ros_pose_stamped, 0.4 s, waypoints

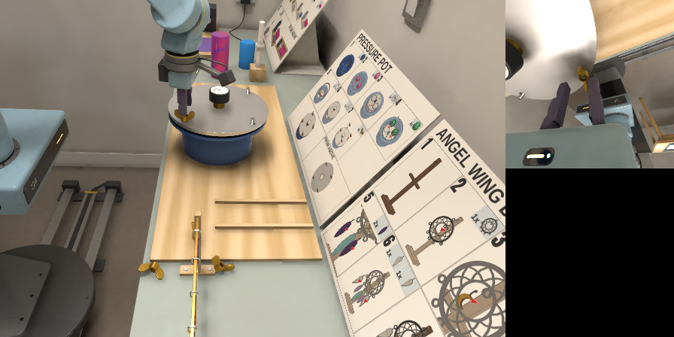R 512 -27 157, 0 0 -100, -18 -98 0, 30. Base. Camera 565 -737 549, 11 79 -60, 99 -8 8
pose: {position: {x: 0.5116, y: -0.0266, z: 0.1565}, orientation: {x: -0.996, y: 0.089, z: 0.001, w: 0.001}}
gripper: {position: 0.0305}
base: {forward: 0.0000, left: 0.0000, turn_left: 0.000}

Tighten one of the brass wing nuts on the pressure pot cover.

pose: {position: {x: 0.5117, y: -0.0265, z: 0.1620}, orientation: {x: -0.980, y: -0.198, z: 0.000, w: 0.000}}
base: {forward: 0.0000, left: 0.0001, turn_left: 0.000}
